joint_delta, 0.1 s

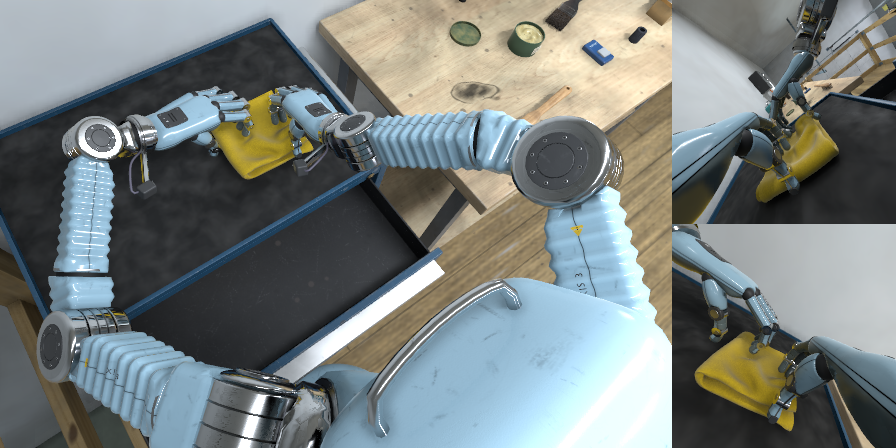R joints 114 9 -118 76 -137 20 -71, 554 267 1000, -5 14 -99, 78 62 5, 66, tips 16 48 128, 25 130 127, 6 130 127, -11 131 123, -28 134 106. L joints 10 56 16 86 101 -67 -55, 512 378 1003, 18 -16 -97, -72 65 -24, 55, tips 16 -53 128, 25 -125 127, 7 -125 127, -11 -125 122, -28 -128 106. Torso joints 440. Camera 64 152 1709, 41 -1 -91, 17 -98 9

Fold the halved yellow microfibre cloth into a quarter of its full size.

R497501502502495503501501t500500500i500500500m500500500r500500500l500500500 L500500500500500500500501t500501500i500500500m500500500r500500500l500500500
